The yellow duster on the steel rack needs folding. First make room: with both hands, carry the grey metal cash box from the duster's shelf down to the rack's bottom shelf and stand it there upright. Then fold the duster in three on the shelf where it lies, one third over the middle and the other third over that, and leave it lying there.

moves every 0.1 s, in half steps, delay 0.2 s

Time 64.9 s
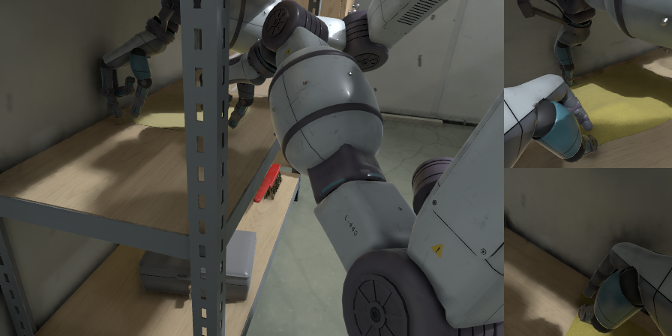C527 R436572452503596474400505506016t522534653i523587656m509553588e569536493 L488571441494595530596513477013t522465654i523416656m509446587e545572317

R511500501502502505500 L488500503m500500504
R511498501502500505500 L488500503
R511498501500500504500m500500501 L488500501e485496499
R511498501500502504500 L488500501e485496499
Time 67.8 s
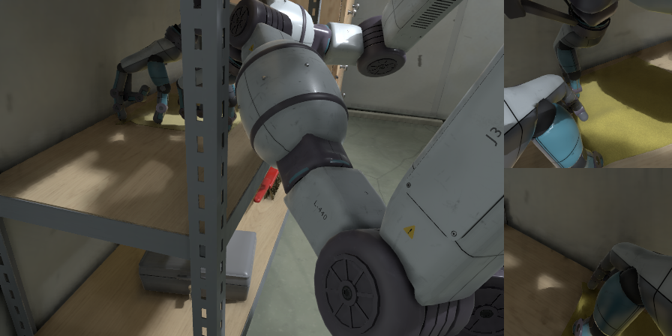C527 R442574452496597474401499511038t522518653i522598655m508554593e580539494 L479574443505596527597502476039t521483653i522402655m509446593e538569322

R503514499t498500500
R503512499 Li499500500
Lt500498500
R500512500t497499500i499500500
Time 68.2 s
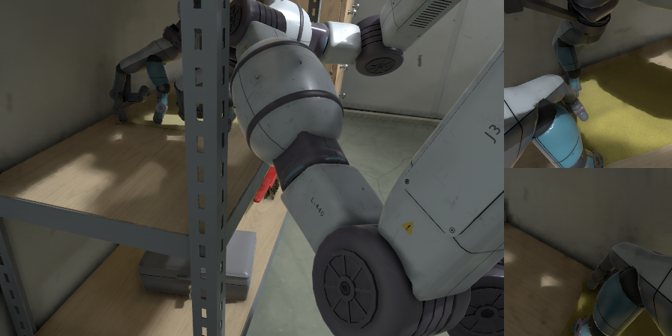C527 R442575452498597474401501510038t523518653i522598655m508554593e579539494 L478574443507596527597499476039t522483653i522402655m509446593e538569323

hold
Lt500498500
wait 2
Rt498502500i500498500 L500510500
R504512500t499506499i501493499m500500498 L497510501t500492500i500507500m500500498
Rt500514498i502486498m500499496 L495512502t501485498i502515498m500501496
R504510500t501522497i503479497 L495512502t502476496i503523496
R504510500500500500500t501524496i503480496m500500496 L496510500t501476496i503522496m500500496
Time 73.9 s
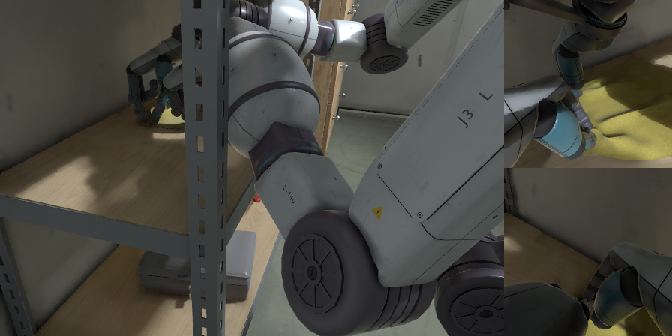C527 R449574452501597474400504508000t524549651i525570653m509556578e583538497 L472573444508596525597499474000t522450652i525431653m509444579e529566323

R512474530491496524500t499508497i501491497 L516470532494496535500t500494498i501507498e497494525
R512476539486496524500t499511496i502489496 L516474541491496533500t501491497i502510497
R514482545483496521500t500513495i503486495 L516480545487494527500t501489496i502512496
R512492553482496514500t500515494i503484494 L515488552484494519500t501486495i503515495e477476567
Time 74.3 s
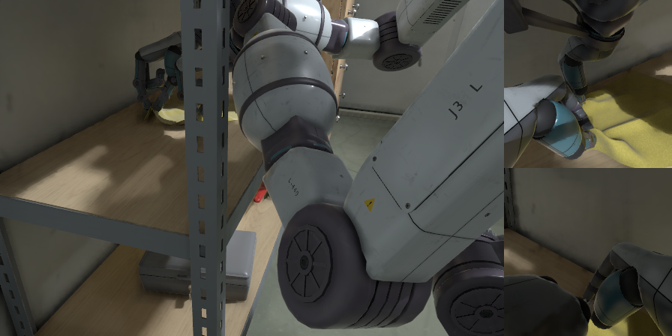C527 R450567457485594469401486507000t524549651i525570653m509556578e595535501 L474567449482596522594523476000t522451652i525430654m509444579e528564327

R512500554479496507500t500516494i502483493 L515496556481492511500t500492497i501509497e455460574
R510508558476494504500 L512504559479492503500t500493498i501508498e448450579
R512512559477494502500 L513506560479492497500t500490497i501510496e456448586
R510516554479496497500t500517494 L512512554479494492500t501487496i502513495e462448579
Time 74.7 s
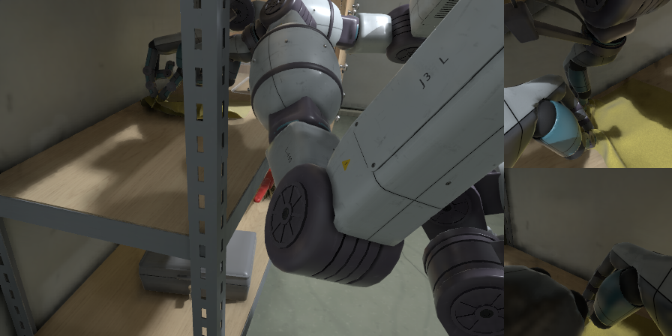C527 R452566467478587456402479506000t524549651i525570653m509556578e602530505 L476565460470595509592531477000t523451652i525431654m509444579e521558342

R509520546481496493500 L509516546479496488500t501484494i503515494e466450570
R505522540482496491500 L505520540481496484500t501483493i503517493e471450564
R505524536484498492500t500514495i503485495 L506520538484496483500t502481492i504520492e475452557
R499498493504500502500 L498504499500500500500
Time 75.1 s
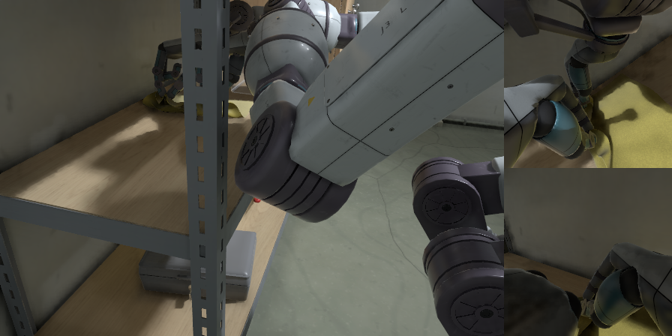C527 R454568476481581445402482506000t524550651i525570653m509556578e603529506 L478567469475597495594524477000t522451652i525431654m509444579e515550354

R497488479t500515494i503484494
L501504498
Ri502484494 L501500498501500498500
L502500501
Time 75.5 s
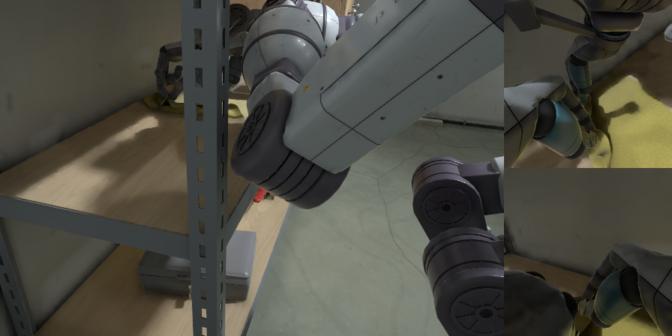C527 R454569477483580443402482505000t524549652i525570654m509556578e602530506 L478568470476597493595522477000t524451652i527431654m509444579e515548355

Rt499512496i502487496 Lt499484494i500516493
R500500500t499509497i501491497 Lt499487496i499513495
Rt499508497i501492497 Lt499489496i500511496
Rt499507498i501493498 Lt500493498i501507498e514508502
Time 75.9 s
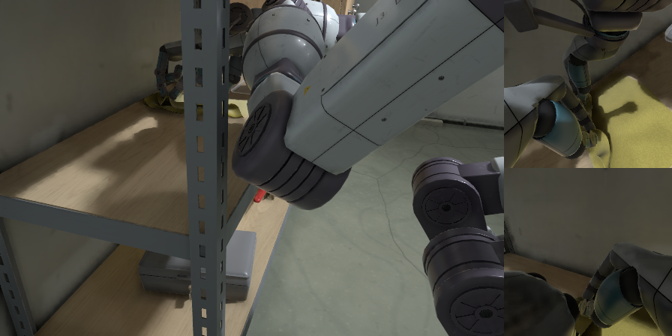C527 R454569477483581443402482505000t524549652i525570654m509556578e602530506 L478568469477597493595521477000t524451652i527431654m509444579e515549355

Le536520504
Ri501493498 L500500500t500492497i501509497e550526506
Le556526509
Le548520507
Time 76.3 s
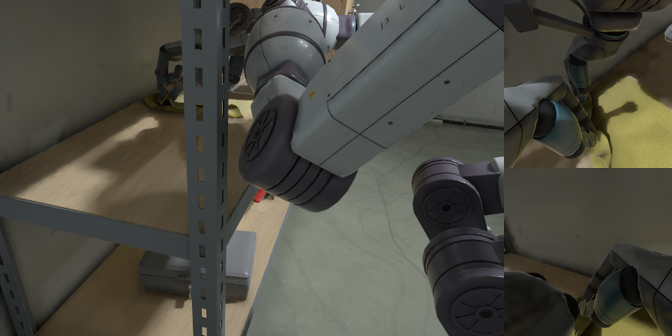C527 R454569477483580443402482505000t524549652i524570654m509556578e602530506 L478568469477597493595521477000t523451652i525430654m509444579e521552356

Lt500490497i501510497
L498500499t500491497i501509497
Lt500492498i501508498
Li501508497
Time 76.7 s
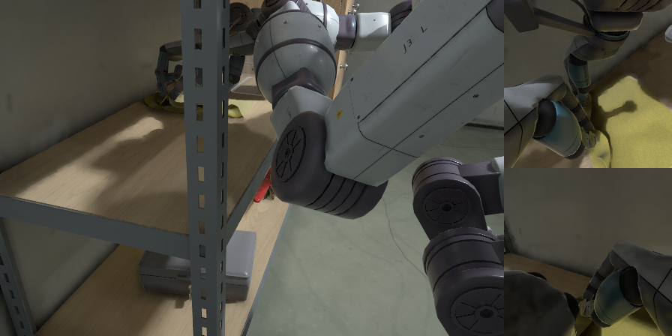C527 R454569477483581443402482505000t524549652i524570654m509556578e602529506 L478568469477597493595521477000t522451652i525431654m509444579e527554357

hold
Lt500491497
Rt499505498i501495498 Lt500494498i501507498
Rt499504499i501496499 Lt500495499i501505499
Rt498503499i500497499m500500501 Lt500496499i501504499
Rt498502500i500498500m500500502 Lt500497499m500500501
Rt498501500m500500503 Lm500500502
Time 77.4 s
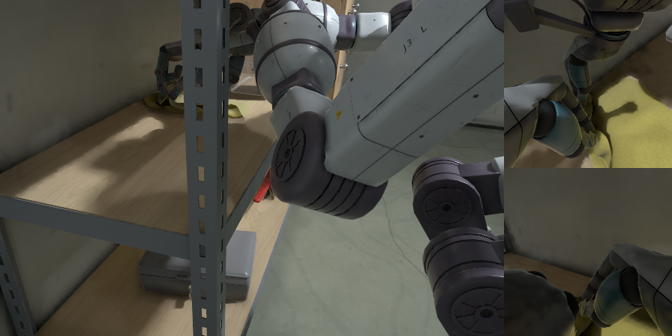C527 R454569477483581443402482505000t524549652i525570654m509556578e602530506 L478568469477597493595521477000t522451653i525430655m509444579e527554357

Rt499501500i500499500m500499503 Li500503499m500501503
Ri500498500m500499503 Lt500498499m500501503
Lm500501503
Rm500500502 Lm500500503
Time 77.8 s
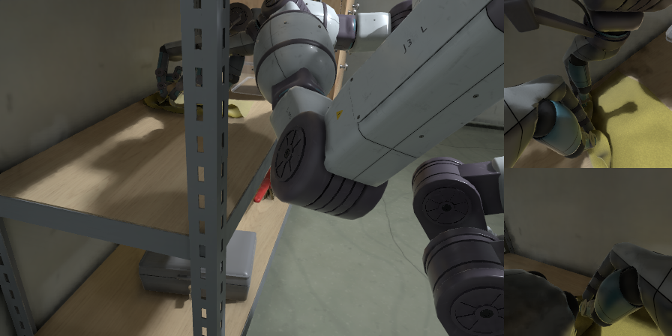C527 R454569477483581443402482505000t522549652i524570655m509555582e602530506 L478568469477597493595521477000t522451653i524430655m509445582e527554357

Rt500502500m500500502
hold
R499500502 L502500501m500500501
R498500504t500503499i501497499 L504500502503500499500e493498497
R495500506 L506500505507500499500e486498493
R494500508 L510498507511500496500e485498490
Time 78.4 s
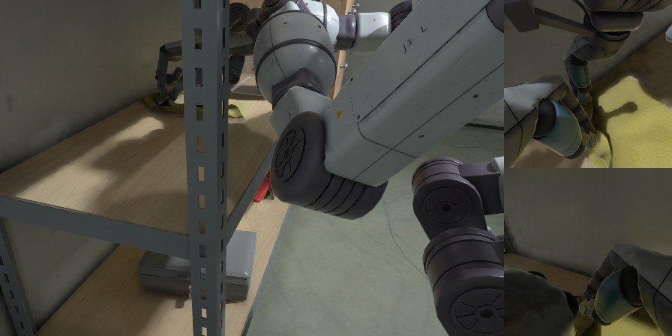C527 R454569477483581443402482505000t522549653i524570655m509555585e602530506 L478568469477597493595521477000t522452652i524430655m509445585e526554357

R492500512i500497499m500500501 L513498511513500495500e489500490
R494498513 L513498511513500495500e489498490
R494498513 L513500511513500495500e490500489
R492498512 L514498509513500495500e488500488
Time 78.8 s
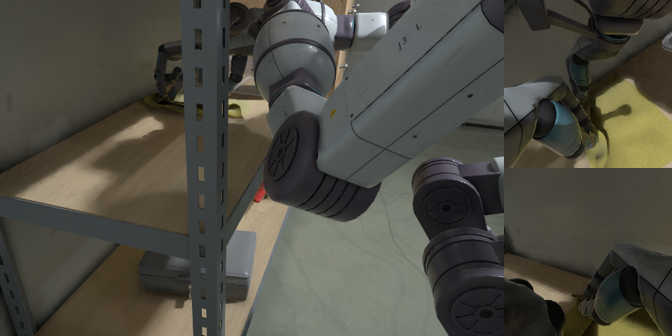C527 R453569479482580443402482505000t522549653i525570655m509555585e601530506 L481568472479598501595521479000t522452652i524430655m509445585e524554355

R492500512 L512500508512500497500e487498489
R494500508 L508500506508500497500e485496490
R497500505 L503500504505500498500e485494495
hold
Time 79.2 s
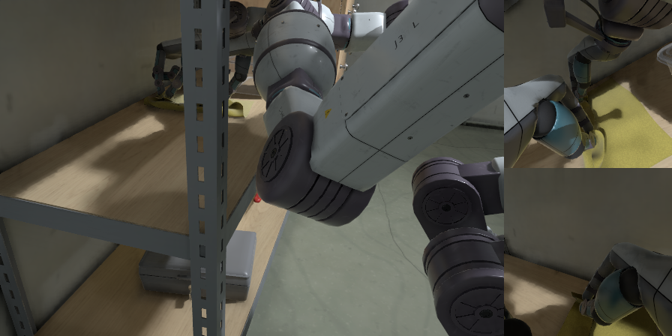C527 R451569481483580443402483505000t522549653i524570655m509555585e599530506 L483568474481598509596521481000t522452652i524430655m509445585e522554353

hold
hold
L502500501
hold
hold
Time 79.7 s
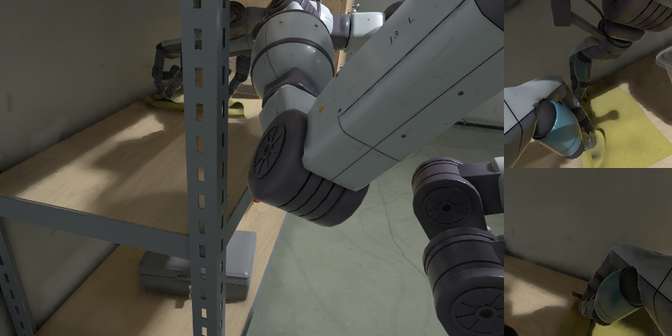C527 R451569482483581443402482505000t522549653i524570655m509555585e599530506 L484568474481598511596520481000t522452652i524430655m509445585e520553353

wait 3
R497500501 L503500499e493496497
Rt499501500i500499499m500500501 L505500498503500499500t500499500i500501500m500500501e485494495
R493498501501500503500t500495500i500503500m500500504 L510500498505500498500t500504500i500497500m500500504e482494491
R491500505503500504500t499491500i499507500m500500507 L514500498505500498500t499509501i499493500m500500507e484496488
R488498506505502504500t500490500i499508500 L516498499507500499500i499493500m500500507e484496488
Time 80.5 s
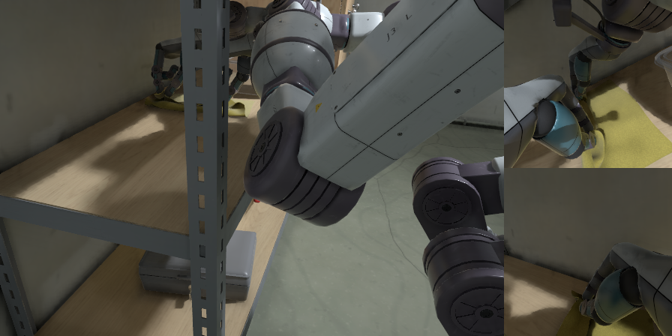C527 R450569482482581443402482505000t522549653i524570654m509554587e598530506 L485568474482597513596520482000t522452653i524430655m509446586e518552351

R488500506i499505500 L515500496508500497500t500506501e485496486
R489500504503500504500 L517500497506500496500t500503500e486498487
R488500506503500504500 L517500497506500496500e487496489
R488498506505500504500 L516500499508500497500e486496487
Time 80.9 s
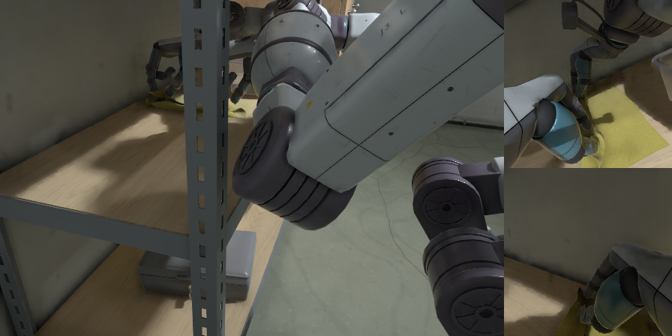C527 R448568483480581445402479505006t521539653i524577655m509555593e597531505 L488567474483597518596520483006t521461653i524423655m509446593e515551349

R490496506505500503500t500497500i500503500 L514498498508500497500t500501500i500498500e485496486
R495496506505500503500t500494500i499506500 L515496501511502496500t500505500i499495500e486496487
R497496510505500503500t500491500i499509500 L508494502513500495500t500508500i499492500e483496485
R499494511507500503500t500491500i499508500 L501492503515500496500t500510500i499491500e481492484
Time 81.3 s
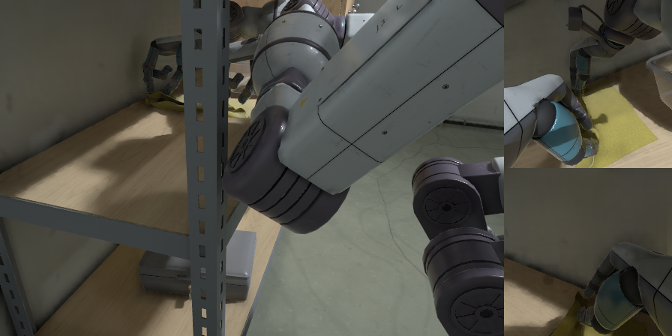C527 R446568485478582448403477505009t521538653i523579655m509555593e596531505 L492567474485596523597519484007t521462653i523422655m509446593e513551347

R497504496498500499500 L497502501500500500500i499493500
hold
Ri500501500
L496502498
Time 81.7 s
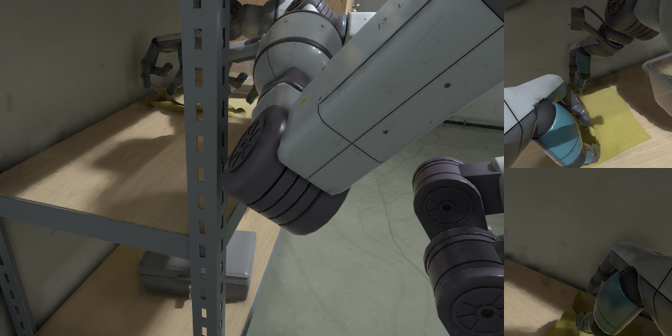C527 R446567485477582448403476504023t521528653i522587655m509555593e596531505 L494567475485596525597519484023t521472653i522412655m509446593e512551346

R497504501
L497502501
R498502499 Le517510502
Le528516502
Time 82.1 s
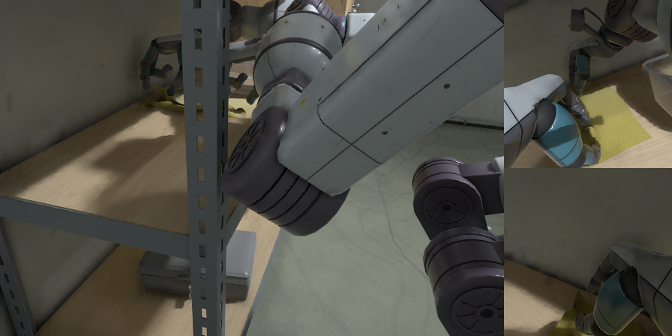C527 R446568485477582448403476505023t521528653i522588655m509555593e596531505 L494567475485596525597519483023t521472653i522412655m509446593e512551346

Le530518501
hold
hold
hold
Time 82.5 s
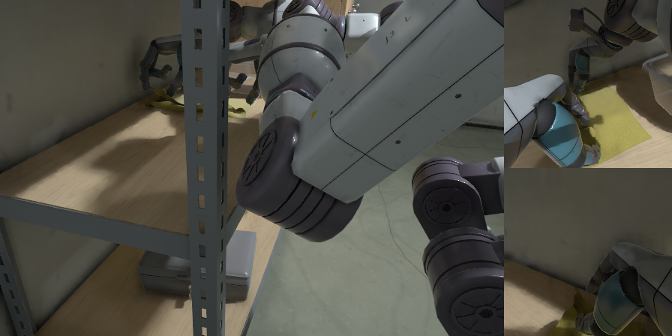C527 R446568485478582448403476505023t521528653i522588655m509555593e596531505 L493567475486596525597519483023t521472653i522412655m509446593e517554346

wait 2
L500500500
Le528514502
Le551526505
L500500500e562530505
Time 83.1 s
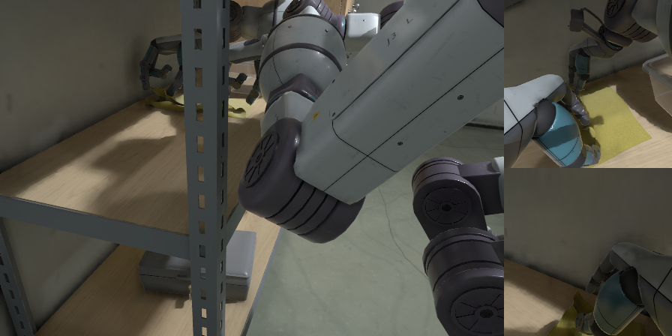C527 R446568485478583448403476505023t521528653i522588655m509555593e596531505 L493567475485596525597519483023t521472653i522412655m509446593e517554346

Le561528507
Le548520506
hold
hold
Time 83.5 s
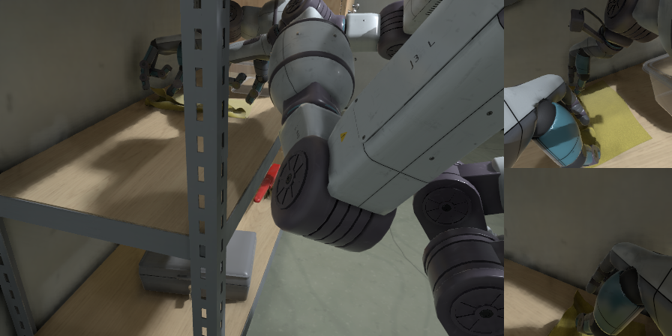C527 R446568485478583448403476505023t521528653i522588655m509555593e596531505 L493567475486596525597519483023t521472653i522412655m509446593e528559348

hold
R505494498502500501500t500498500i499503500 L507492486504500502500t500501500i500499500e483500481
R512486497 L516480468510500503500e460496459
R525478494504504502500t500494501i499505500 L522468444517504506500t500505500i499496500e435494424
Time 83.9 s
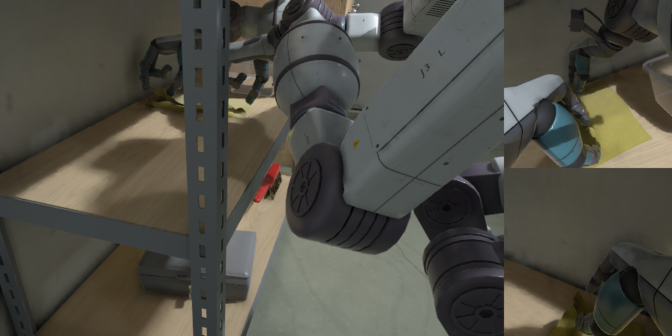C527 R446568485478583448403476505023t521528653i522588655m509555593e596531505 L493567475486596525597519483023t521472653i522412655m509446593e531560348

R534476494505510504500t500498501i500502500 L528462429522508506500t501501500i500499500e443500402
R546482493505518507500t500495500i499504500 L524464418523516507500t500504500i499496500e463508382
R548486492505522509500t500499500i500501500 L519468420522520509500t500501500i500499500e478510376
R542494491503518508500t501496500i500504500 L510476434518518509500t500504500i500496500e482504394
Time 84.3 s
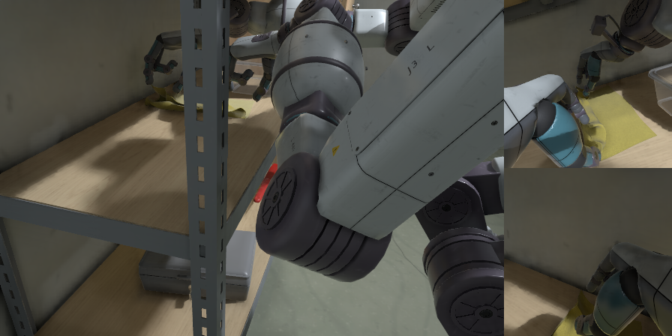C527 R450564484474583451404475507030t521523653i522592655m509555593e602528507 L497561465482592536595525483027t521475653i522409655m509446593e522560334

R529498494499514506500t500494500i500506500 L507484454513514506500t500506500i500494500e486500422
R513500500t500491500i500509500 L504492478
hold
R500500500
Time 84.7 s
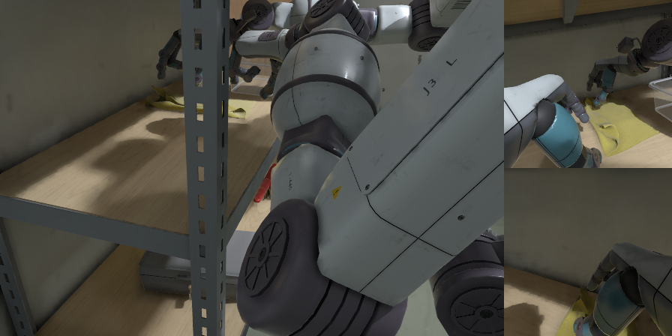C527 R458562483464583457407469519036t521520653i522596655m509555593e616525508 L500555453482585549591533476033t521479653i522405655m509446593e518561313

hold
hold
Re499520484 L500500500
R500500500502500501500e499542466
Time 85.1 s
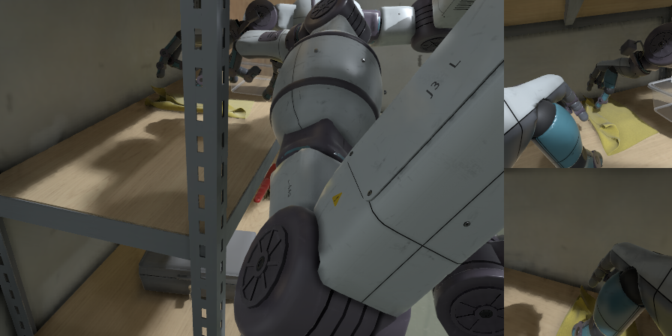C527 R459562483463582457407469520046t521513653i522603655m509555593e617525508 L501555452483585550591533475038t521482653i522402655m509446593e518561312

Re497556456
Re494558453
R499500502e490558451
Re488554447
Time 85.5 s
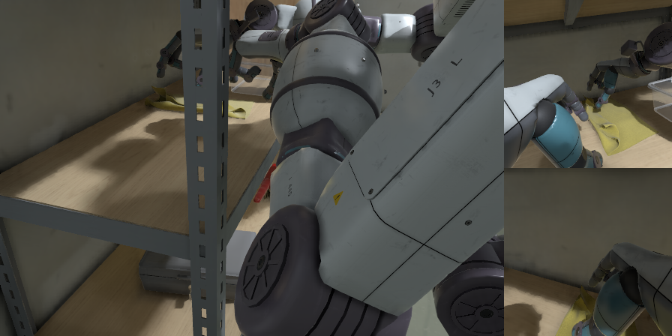C527 R459562483463582458407468520046t521513653i522603655m509555593e617532503 L501555452483585550591533475038t521482653i522402655m509446593e518561312

Re486554447
Re482552445
Re485540457
hold
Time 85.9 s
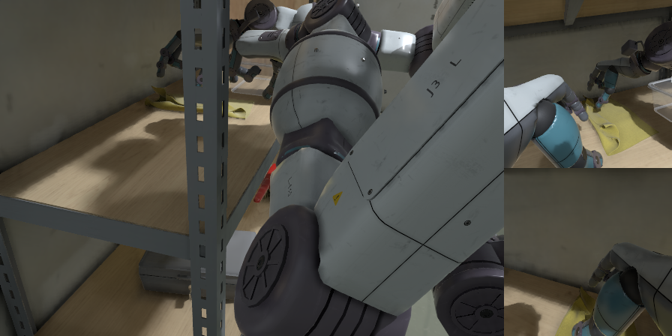C527 R459562483463582457407468520046t521513653i522603655m509555593e614547489 L501555452483585550591533475038t521482653i522402655m509446593e518561312

R500500500
hold
hold
L500502500
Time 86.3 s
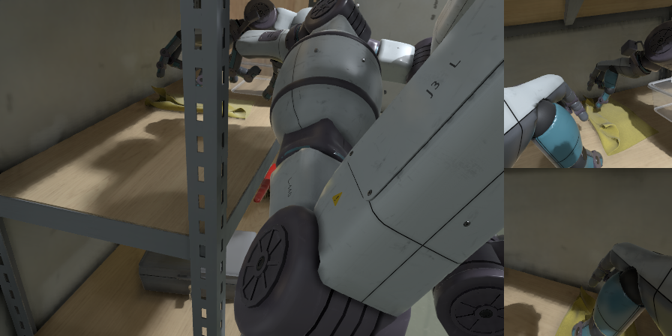C527 R459562483463582457407468520046t521513653i522603655m509555593e613549487 L501555452483585550591533475038t521482653i522402655m509446593e518561312

R500502500
Re500492491 L500502500e503486490
Re502482487 L500502500e507474486
R500500500e502474487 Le510466483
Re502472486 Le513464482
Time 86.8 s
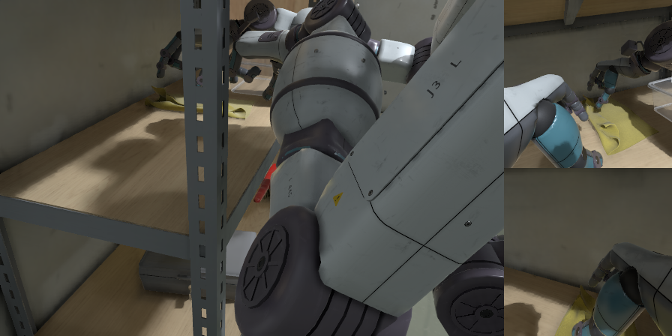C527 R458562483463582457407468520046t521513653i522603655m509555593e613547486 L500555452483585550591533475038t521482653i522402655m509446593e519558311

Re502468483 Le513458482
Re502464483 Le514454480
Re501464485 Le513454482
Re501464485 Le512456484
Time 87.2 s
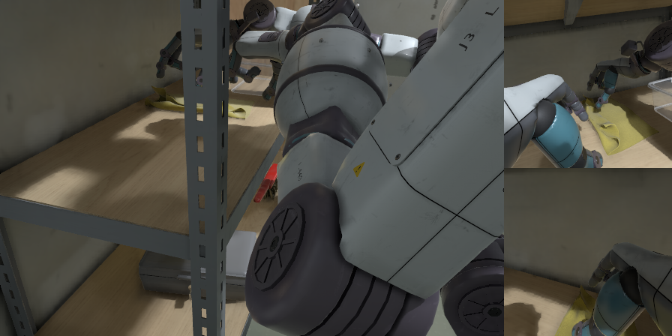C527 R458562483463582457407468520046t521513653i522603655m509555593e613542483 L501555452483585550591533475038t521482653i522402655m509446593e520553308

R500502500e499468484 L502502501e513458486
R500498500e498470486 L502500501e512462488
Re498474490 L502498501e509470491
R500498500e499480493 L500498500e505478494
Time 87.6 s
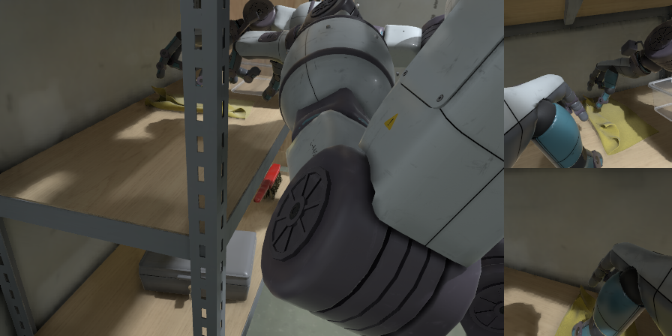C527 R459562483463582457407468520046t521513653i522603655m509555593e613535480 L501556452483585550591533475038t521482653i522402655m509446593e523543305

Re498488495 Le504486495
hold
hold
hold
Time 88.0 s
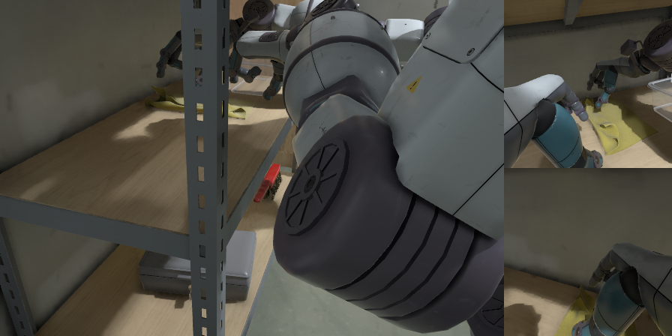C527 R459562483463583457407468520046t521513653i522603655m509555593e613531478 L501555452483585550591533475038t521482653i522402655m509446593e525538304

R491496500500502500500t501505500i500497500 L492500507503500499500t501495500i500504500
R483496498502504501500t501509500i500493500 L486506515504500497500t500493500i500505500
R470496494504504502500t500512500i500490500 L474512527505498494500i500505500
R461496492506506501500t499500500i500498500 L467518537507496490500t500496500i500505500
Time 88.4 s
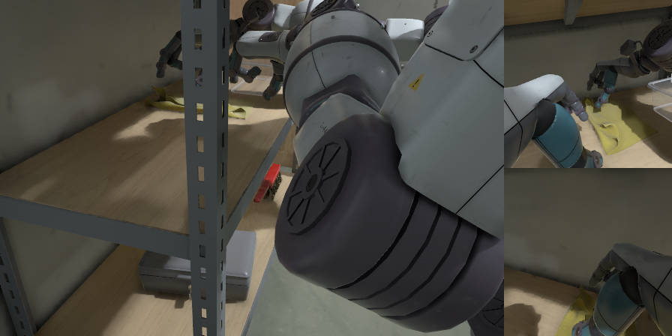C527 R458562483463583458407468520045t521513653i522603655m509555593e613531478 L500555452483585550591533475037t521481653i522403655m509446593e525538304

R454494493506506501500t500506499i501493499m500500499 L462520542508496488500t500497500i500505500e493496532
R454494493505508503500t500499500i500498500m499500500 L460520541508496488500t500497500i500505500e490494531
R459500493505506503500t500503500i500495500 L461520539508498488500t500496500i501505500e492494530
R465506494506506501500t500502500i500497500 L466520534507498490500t500496500i501505500e496496527
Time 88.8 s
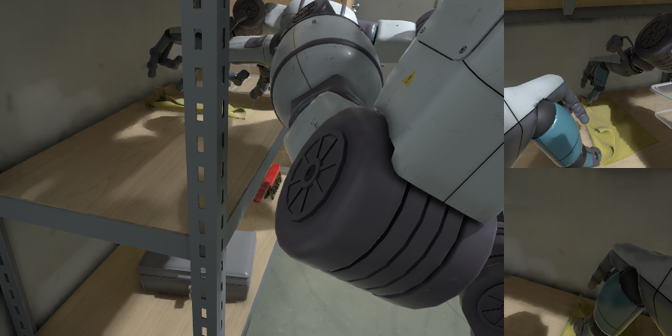C527 R451561482461584462408467522034t521521653i522595655m509555592e607532476 L494559459487583554593529478027t521474653i522409655m509446593e525538310

R477514498t501514498i502486498m500500498 L473518529504498491500t500496500i501505500
R487522498502502501500t500502500i500499500m500500501 L478518523502498492500t500496500i500505500
R496526500t500505499i500495499m501500500 L482520518502500492500t500496500i500505500
R498528499t500495501i499506501m500500502 L483518516501500494500t500496500i500505500
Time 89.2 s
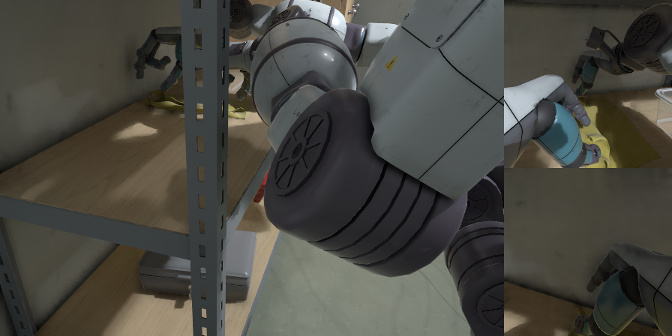C527 R443562481459584466409466525024t522527653i523588654m508554592e600534473 L487563466492582557596522481019t521470653i523415655m509446593e523537316

R498524499 L486514511500500496500t500496500i501505500
R497516501t500496501 L489508508500500496500t500496500i501505500
R498506499 Lt500495500i501505500
R500502500 L499500502t500495500i500505500
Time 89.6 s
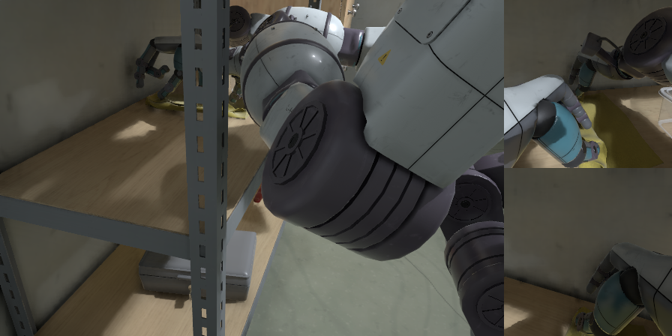C527 R443568481458584466410465525024t522527653i522589654m508554593e600535472 L484567470496582558597518482012t521466653i523421655m509446593e523536319

Lt500495500i500505500
Lt500495500i501505500
Lt500495500i501505500
Lt500495500i501505500
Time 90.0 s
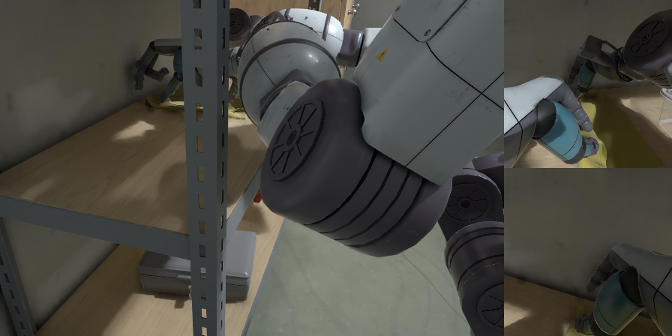C527 R442569481458584466410465525026t522526653i522590655m508554593e599535471 L483567470497582558597516482003t522460653i524427655m509446593e522536319

Lt499495500i500505500
R500496500t500505500i500497500 Lt499495500
R503492499499500497500t500507500i500495500 Lt500495500
R506484501498500495500 Lt501497499i501505499m500500499
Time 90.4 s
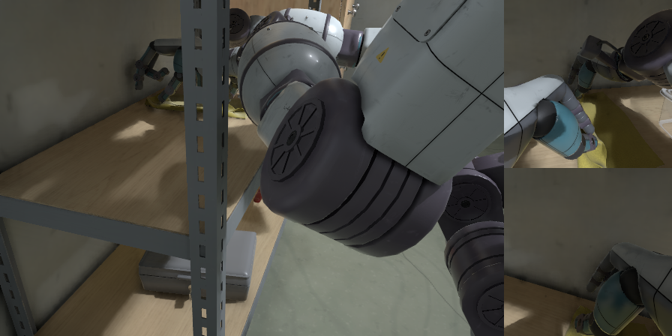C527 R442569481458584466410465525026t522526653i522590655m508554593e600535471 L483567470497582558597517482000t522454653i525433655m509446593e522536319

R509474500496500494500t500505500i501495500 Lt501489496i502512496m500500497
R516474499495500493500t500504500i501495500 Lt501495498i501505498m500501496
R528486498495498493500t499504500i500495500 Lt500495499m500501496
R538496496493498492500t500504500i500495500 Lm500500496
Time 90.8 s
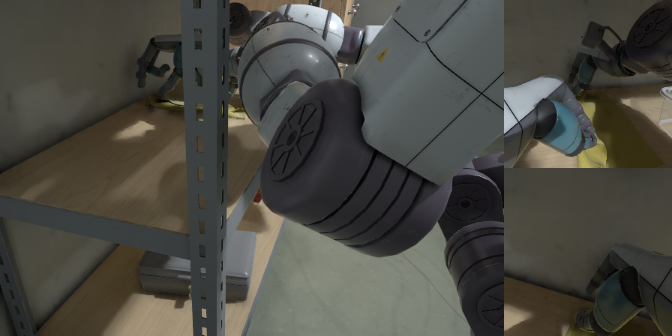C527 R444565481461585465409469526016t522533653i523584655m508554593e600534473 L483567470497582558597517482000t521451653i525436655m509445591e523536319

R542504496490496493500t500505500i500495500 Lt500496499m500500497
R538508494492496494500t500505500i501495500 Li501504499m500499497
R528508498493498497500t500505500i501495500 Lt501497499
R516504499t500505500i501495500
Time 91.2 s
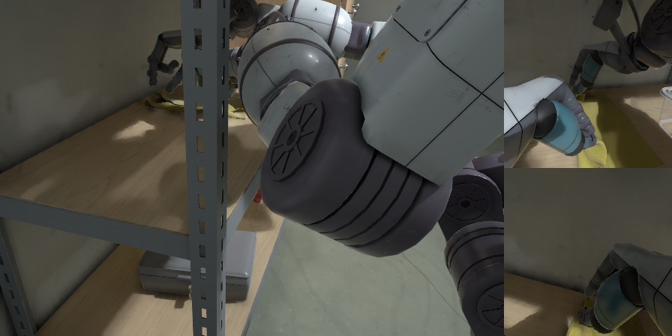C527 R451564480465585460407474526009t522538653i523579655m508554593e605533475 L483567470497582558597516481000t521450653i525434655m509446587e522536319

R507502499t500505500i500495500
Rt500505500i500495500 Lt500497499i500504499
Rt499505500i500495500
Rt500505500i501495500
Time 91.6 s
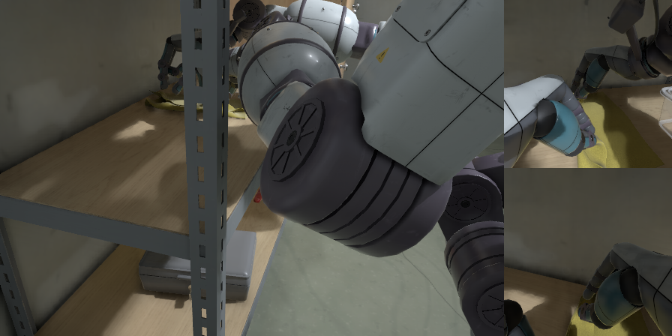C527 R455565480467584457406476526000t522544654i524573655m508554593e608533476 L483567470497582558597517481000t521451653i525434655m509445585e522536319

R498508499t500505500i501495500 L500506500t500497499i501503499
R495524496t501507498i501493498m500500499 L500516500
R494536495t502517494i503483494m500500496 L500522500
R495536496t502519493i503482493 L500522500t501493497i502509497
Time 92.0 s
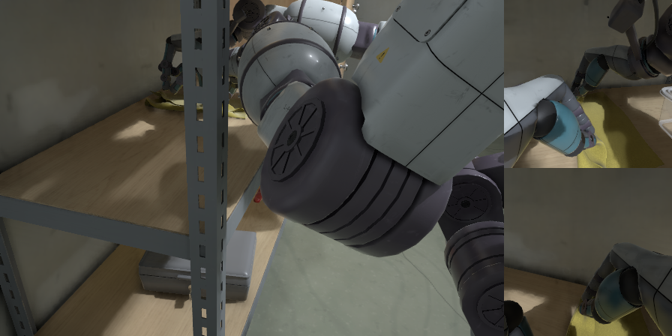C527 R455565480467584457406476526000t521549654i525567655m508554593e608533476 L483567470497582558597517482000t521451653i525435655m509445585e523536319

R496524498t501512496i502488496m501500496 L500516500t502483493i503520492
R498514499t502520492i503480492m501500496 L500508500t503473488i505529486m500500498
Rt503528488i505472487m500500496 L500504500m500500496
R500502500m500500496 Li504528487
